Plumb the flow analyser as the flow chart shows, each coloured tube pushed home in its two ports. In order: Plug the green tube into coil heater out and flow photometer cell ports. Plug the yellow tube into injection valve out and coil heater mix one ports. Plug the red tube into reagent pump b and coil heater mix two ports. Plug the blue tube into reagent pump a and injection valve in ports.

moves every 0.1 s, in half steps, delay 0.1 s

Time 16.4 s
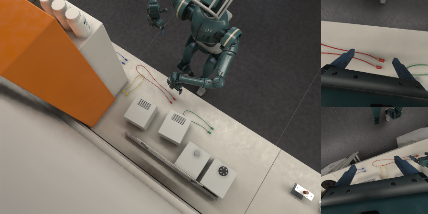C572 R471839500500600500572500431110e468794575 L505911415502600499572498431110e579864408

hold
R500494500 L500494500
R500480500e500482500 L500480500e500482500
R500464500e500464500 L500464500e500464500
R500456500e500456500 L500454500e500454500
R500456500e502456499 L500456500e500456500
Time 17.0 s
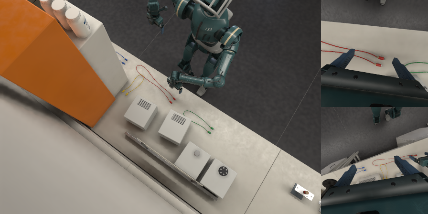C572 R471834500500600500572500431110e468790575 L505905415502600499572498431110e579860408

R500462500e500458500 L500462500e500460500
R500476500e498470501 L500476500e501472502
hold
hold
hold
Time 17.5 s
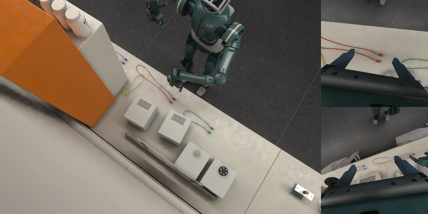C572 R471827500500600500572500431110e468781575 L505898415502600499573498431110e579851408

hold
hold
L500490500
L500478500
L500462500
L502446499
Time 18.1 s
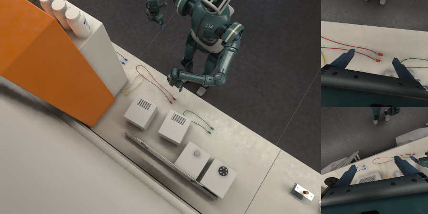C572 R471827500500600500572500431110e468782575 L505896415502600499572498431110e579850408

L500430500
L500422500e493448494
L503426501e497434493
Re500500500 L504434498e504434494
L502452499e501454497
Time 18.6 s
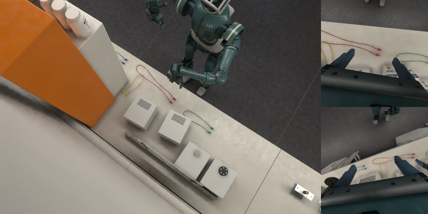C572 R471827500500600500572500431110e468782575 L505878415502600499573498431110e578839406

L500470500
L500488500
hold
hold
hold
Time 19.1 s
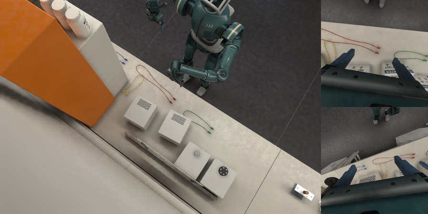C572 R471827500500600500572500431110e468781575 L505871415502600499573498431110e578833406

L499500498498500501500
L496500491497500503500
L493498479492498506500
L489498470489496509500
L487496460484498514500
L484494448479498516500
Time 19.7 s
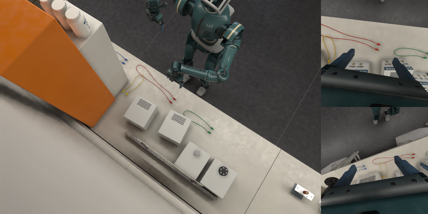C572 R471827500500600500572500431110e468781575 L504870411498600494574497432110e579832406

L481490438475496518500
L480484430472498521500e521490493
L480476419467500524500e529486492
L481466412461502526500e529486492
L481456408457502526500e534492492
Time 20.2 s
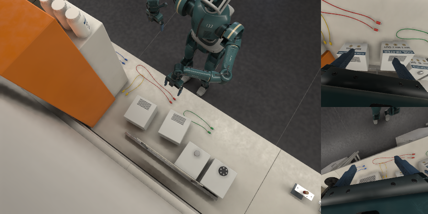C572 R471827500500600500572500431110e468781575 L499867394481593470575494435110e584830404

L484444404452506526500e532488493
L488432405448508525500
L492418407443512525500
L495408415437516521500e545492493
L500400426434518518500e546486495
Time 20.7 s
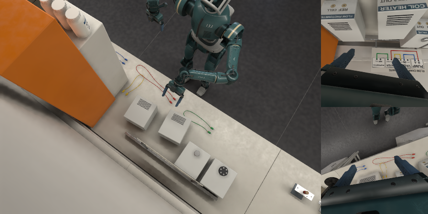C572 R471827500500600500572500431110e468782575 L495850368459564435574481435110e593828402

L505394441432520515500e547484497
L507392457430524509500e545488498
L508394474426526502500e548494499
L512402493426526496500e548494500
L514414511425528489500e554494503
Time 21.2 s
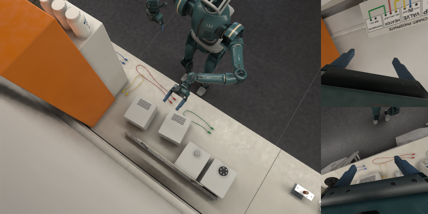C572 R471827500500600500572500431110e468782575 L496821354439510422564448444110e606824401

L514428527425530485500e552496503
L512446541426530480500e548496505
L508462553428530475500e544496507
L504476564430532470500e545496508
L503490566433534466500e539494509
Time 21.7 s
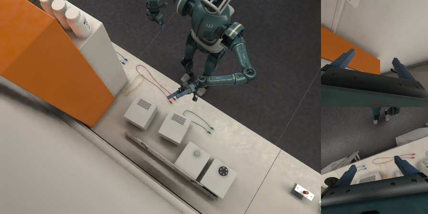C572 R471827500500600500572500431110e468781575 L500804363418475449540410480110e619822403

L507506565439532461500e535492509
L512524556443528455500
L518540540446522452500e528492509
L528556518451514448500e526498508
L540564496453506444500e528498509
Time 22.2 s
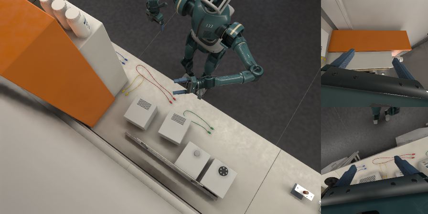C572 R471827500500600500572500431110e468781575 L502808378401493485503404529110e629820405

L551564477455500443500e526494510
L561562460460492443500e522492510
L571556447463484446500e522494510
L579546437468480448500e521500508
L586536431470476452500
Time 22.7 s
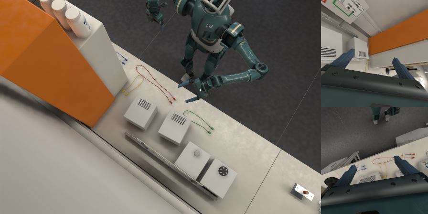C572 R471827500500600500572500431110e468782575 L517825371410537475456433560110e636819408

L589526430474472457500
L591516434477470462500
L591506438478470466500
L586500447482470469500
L580494454484472474500
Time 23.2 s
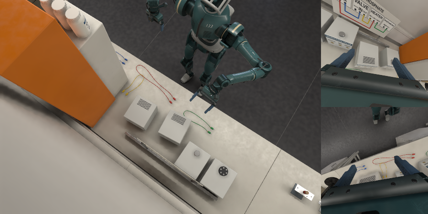C572 R471827500500600500572500431110e468781575 L542831353440557445422472556110e641819410

L573492461486474478500
L565490469487476482500
L555490476491480484500
L542492481493484490500
L529494487495488493500
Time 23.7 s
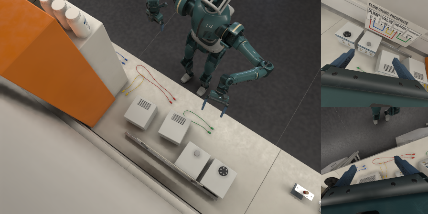C572 R471827500500600500572500431110e468781575 L561829343467559426408495538110e644819412

L519496494496492495500
hold
L502498499
hold
hold
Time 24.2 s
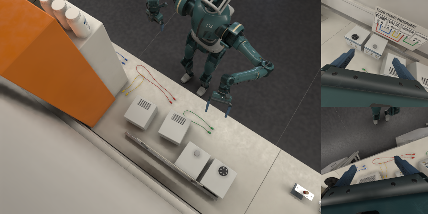C572 R471827500500600500572500431110e468781575 L566828341473558423405499532110e644819412

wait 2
R495500498496502502500
R488500497493502505500
R481498496490504507500
R471498493484506509500
R463496490481508511500e504508524
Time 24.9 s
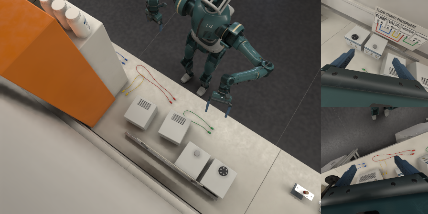C572 R468826499496600494571498429110e468782577 L566828341473558423405499532110e644819412

R456494489478508514500e507508530
R449490488473508518500e504514533 L500500500
R442486488470508520500e502520539
R436480489466508522500e503524542
R432474489463506525500e502528545
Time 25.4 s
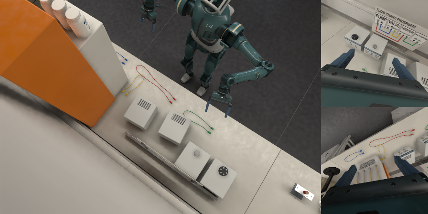C572 R454824496480593471566491425110e468786586 L566828341473558423405499532110e644819412

R430468490461506526500e502532545
R430462490458504529500e503538547
R432456491455502533500e501546548
R439448492454498534500e498552545
R447440493453494536500e499556542
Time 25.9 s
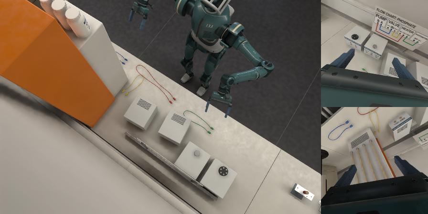C572 R435813493457567439568480429110e469795598 L566828341473558423405499532110e644820412

R459436492452492539500e496562537
R475430489453488543500e496562530
R492422486458482549500e494556522
R511418486465478559500e497546517
R533418485470474566500e499534513
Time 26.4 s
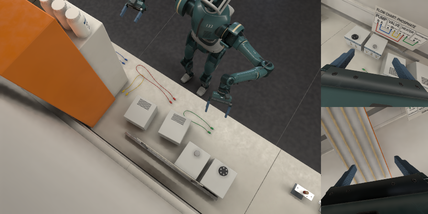C572 R428793491450515415584484448110e468811607 L566828341473558423405499532110e644820412

R552424488473472569500e500530511
R556438497476476563500e500532509
R544456505479482551500e496536506
R534472507482484539500e492538501
R530484504485484531500e489536496
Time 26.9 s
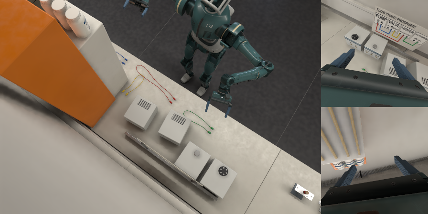C572 R441776490473472408591524466110e468819610 L566828341473558423405499532110e644820412

R537494499489482529500e486538493
R544506491494480531500
R551514486499478533500e483530486
R555526480504478533500
R559540474510478533500e482528479
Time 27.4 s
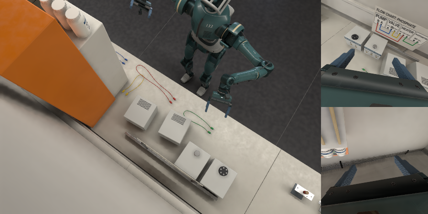C572 R453777488500462407585548481110e464829608 L566828341473558423405499532110e644820412

R559548470515478533500
R565550469516478537500e478516470 Le498498501
R590522476509474546500e471514460 Le501502502
R623476491496466556500e460512439
R643450507488464562500e455504424
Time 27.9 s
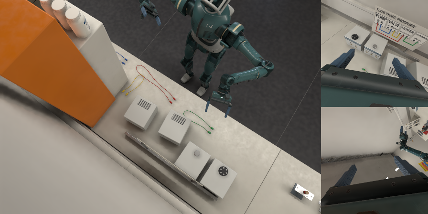C572 R475786481533477408563577504110e458835600 L566828341473558423405499532110e644819412

R631468503489468568500e457494412
R587520475498480571500e462492410
R534568439508494568500e470488417
R500592421513502564500e477488423
R489596420515506563500e485488426
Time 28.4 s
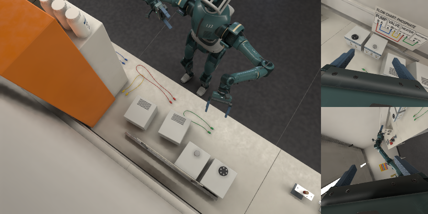C572 R499791474557508418503599512110e448834577 L566828341473558423405499532110e644819412

R484594424517508563500e489484426
R478588431517508563500e493480435
R472580436518508560500e497476438
R468572442517510558500e500478436
R464562448514510557500e503480442
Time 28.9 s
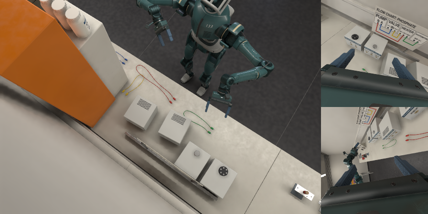C572 R493815454535548420450582527110e445829558 L566828341473558423405499532110e644819412

R462554453514510555500e506478445
R462542458515510553500e508474448
R462532464513512549500e509476452
R465524470509510546500
R466516473508510542500
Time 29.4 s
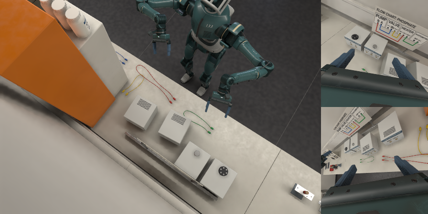C572 R483828443498566425421545542110e447823543 L566828341473558423405499532110e644819412

R469510479508510538500
R472504482506510534500e511486467
R476500485506508533500
R481500487506508528500
R483496490503508523500
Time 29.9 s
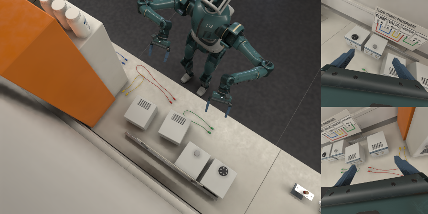C572 R475830437469566431415513550110e450818534 L566828341473558423405499532110e644819412

R488494492501506517500
R491496495501504513500
R494496496502502510500
hold
hold
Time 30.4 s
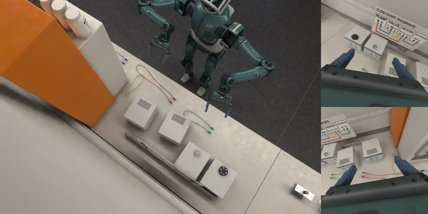C572 R472829436458562434416501554110e452815530 L566828341473558423405499532110e644819412

hold
B501501501
B503505502
B505510503
B507514505
B510518507
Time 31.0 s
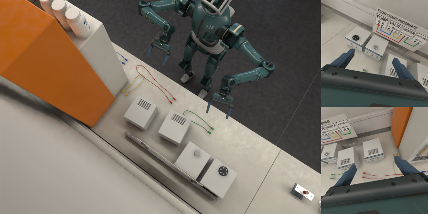C572 R474829432458562434416501554110e453815527 L568828338474558423405499531110e646819410

B512522509
B513526510
B515529511
B517531512
B518533513
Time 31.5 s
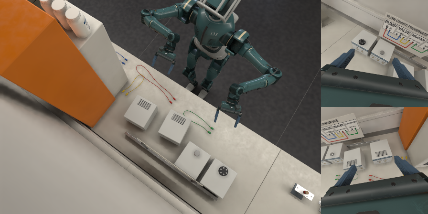C572 R483829414461562432414501550110e458815510 L580828324477558422404499528110e654819400

B519535514
R500500500 B519537515
B520538515
B520538514
B520538514
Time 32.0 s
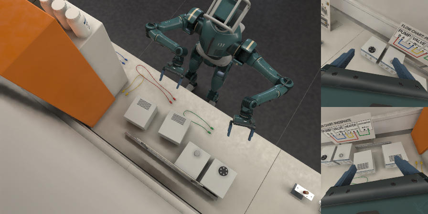C572 R496829388465562430411501546110e466815483 L599828303481558421403499523110e668819383

B519537514
B519535514
B518533513
B516531512
B515529511
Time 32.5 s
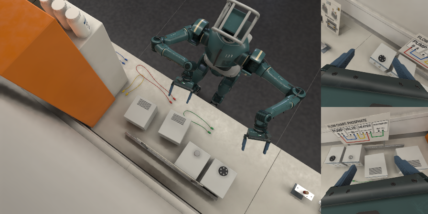C572 R511829364468562428409501541110e476815456 L617828284485558420402499518110e683819368

R501498502498500501500 B513525510
B511521509
B509517507
B507513505
B505509503
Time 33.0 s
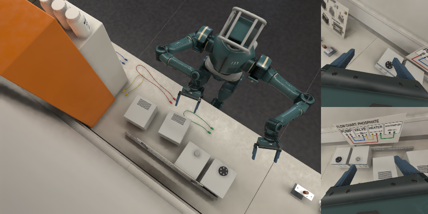C572 R521829349470562427408501538110e483815439 L630828273488558419401499514110e694819358

B503505502
hold
hold
hold
hold
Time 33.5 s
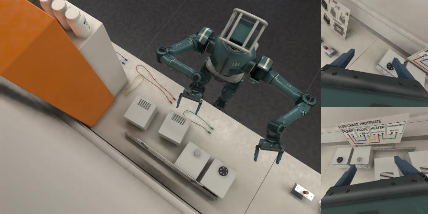C572 R522829347471562427407501538110e485815436 L632828272488558419401499514110e696819356

hold
hold
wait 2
R505506491502496499500 L494510507502496499460
R511514480502492499500 L488522516502492499460
R519528463504486498500 L478542529504484500460
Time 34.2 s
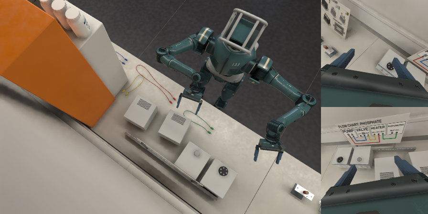C572 R523829346472562427407501537110e485815436 L631829272489558419401499513108e696819356

R527540447505478498500 L469560544507478501460
R534554433508472499500 L459576555509472500460
R537562427510468498500 L451584563511468500460
R539564426510466498500 L449586568511466500464e438484464
R540566428511466500500 L448584571512466501500
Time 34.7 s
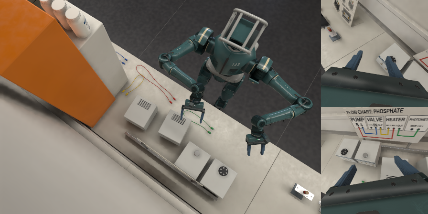C572 R530841332488567427401500516110e489822427 L622845285506563423400499491063e688818350

R541568429511464500500 L447582574511468504500
R539568430511464500500 L447580574511468504500
R533562437509466500500 L446578572511468504500
R527554448507470501500 L445578573511470504500e405510474
R520540465505478502500 L443578573509470505500e398500482
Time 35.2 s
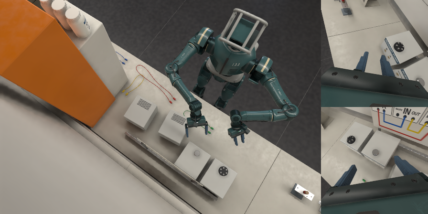C572 R541859313511575434401501484110e501831415 L607867304527570434408499461036e667818340

R513524479503486501500 L440576572509470505500e395494490
R507510490 L441574574509472505500e397508495
R501504497 L440572577507472506500e403532499
L437572576507472506500e408544504
L436572572508472508500e407532513
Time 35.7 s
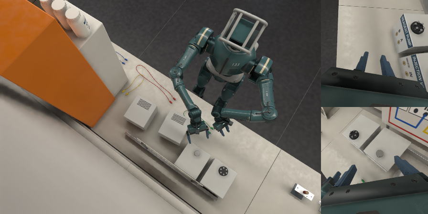C572 R544865308518577438404501473110e507834410 L591888324540576449422499438036e639821338

L436568568508474508500e414530518
L442568561505476507500e422544521
L462568543504482505500
L485564524504488505500
R502500499 L504556505502492504500
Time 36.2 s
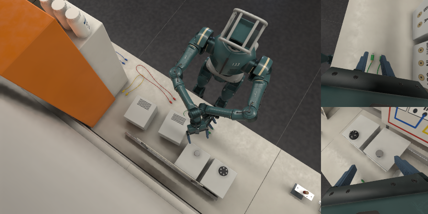C572 R543865308518576438404501473110e507834410 L576907341546580463438499421036e617833342

L515546494
L513530490
L509518491
L504508494
hold
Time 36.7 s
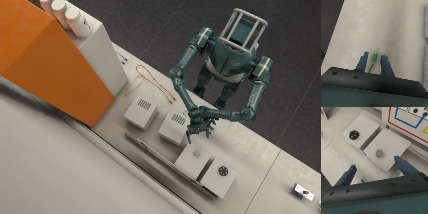C572 R544865308518576438404501473110e507834410 L578918340546581465441499419036e618839342

hold
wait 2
L497510499
L496522495
L496532495
L497536497
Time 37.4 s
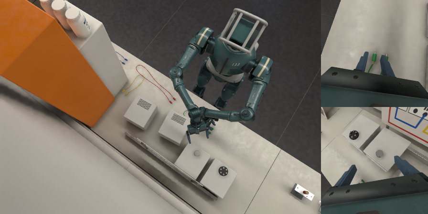C572 R544865308518576438404501473110e507834410 L578921339546581465441499419036e617840342

L498530501
L498518501
hold
L500502500
hold
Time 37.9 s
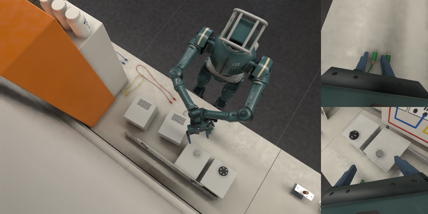C572 R544865308518576438404501473110e507834410 L577927339546581465441499419036e615844344

hold
R500500500500500500460 L500500500500500500464
R500500500500500500460
R500500500500500500460
hold
R500500500500500500460
R500500500500500500460
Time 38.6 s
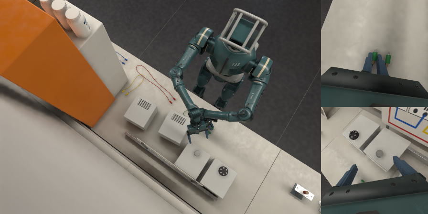C572 R544865308518576438404501473099e507834410 L577927339546581465441499419013e615844343

R500500500500500500460
R500500500500500500460
R500500500500500500464
hold
hold
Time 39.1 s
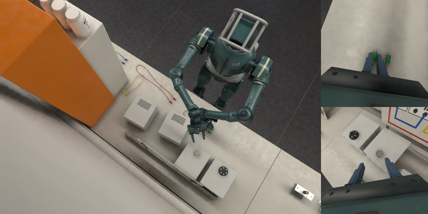C572 R544865308518576438404501473054e507834410 L577927339546581465441499419013e615844343

hold
hold
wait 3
L500496500
L502490499
L500476500
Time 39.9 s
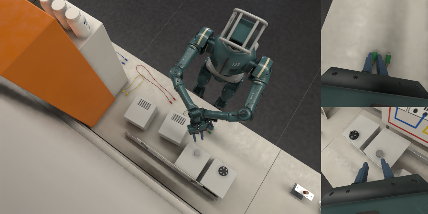C572 R544865308518576438404501473036e507834410 L577927339546581465441499419013e616844343

L495460502
L493448505500502500500
L493442505500504500500
R503506503500498500500 L504444498500508500500
R508514508503494501500 L525454487500514500500
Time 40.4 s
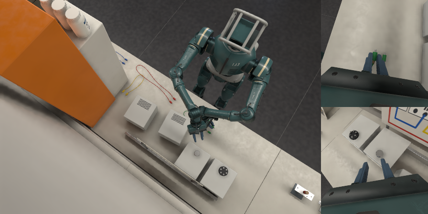C572 R543865308518576438404501473036e507834410 L576915340545582464440498420013e617838342

R518532516503486501500 L550466474500520500500
R532554527503476501500 L574478461500526500500e584462478
R542572540503468503500 L587484455500530500500e597462481
R549584552505462502500 L590484451501532497500
R553590560505460502500 L591484449499532498500
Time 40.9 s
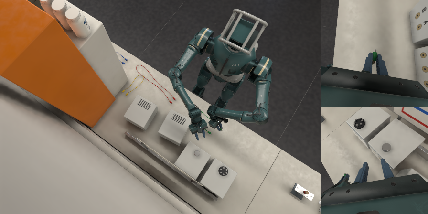C572 R550877314527578444410500457036e504841412 L591907333536582455424498435013e635828337

R550598563506460504500 L594488450500532500500
R546592560503460503500 L586488453500532500500e634502517
R545586557503462503500 L576488460500528500500e623516526
R539582544505468502500 L559490470499522498500e597516527
R536574528503476503500 L539492479499516498500e564510522
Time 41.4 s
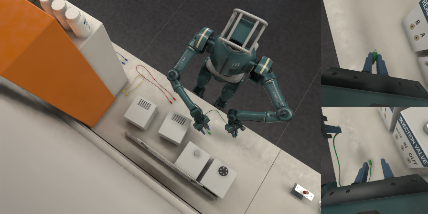C572 R563901330543581460432500427036e503854417 L615903320522582447409498459013e669826340

R533566510501486502500 L523498488500508500500e540510515
R528554494500494500500
R519540489 L502500499
R511524491
R504512494500500500500
